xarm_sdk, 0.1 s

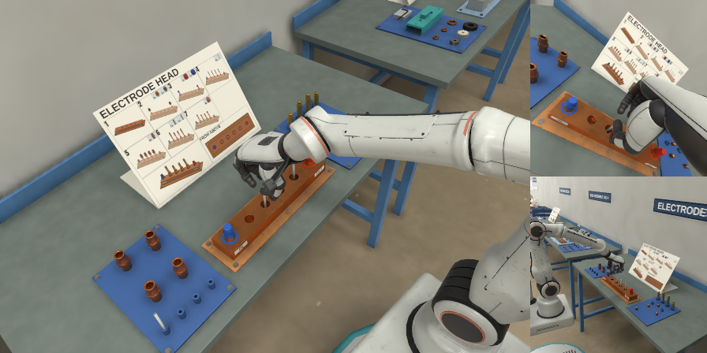R 555 85 103, 7 1 -100, 99 9 7, 5, tips 24 48 154, 25 86 157, 9 63 101, -14 59 89, -31 57 79. Base. Camera 46 449 826, 54 -41 -73, -66 -75 -7
arm.set_servo_cartesian([555.1, 84.8, 103.1, 176.0, -0.1, 95.3])
arm.set_gripper_position(33)
arm.move_thumb(23.9, 48.1, 154.2)
arm.move_index(25.2, 86.1, 156.8)
arm.move_middle(8.6, 63.3, 100.8)
arm.move_ring(-14.3, 59.5, 89.3)
arm.move_little(-30.8, 56.6, 79.5)
base.move(0.0, 0.0, 0.0)

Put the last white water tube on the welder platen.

arm.set_servo_cartesian([542.8, 132.6, 110.9, 176.5, -0.3, 95.4])
arm.set_gripper_position(30)
arm.move_thumb(24.1, 48.9, 154.3)
arm.move_index(25.1, 85.5, 156.5)
arm.move_middle(8.7, 62.8, 102.5)
arm.move_ring(-14.3, 59.0, 91.3)
arm.move_little(-30.0, 56.6, 80.8)
base.move(0.1, -0.2, 0.0)
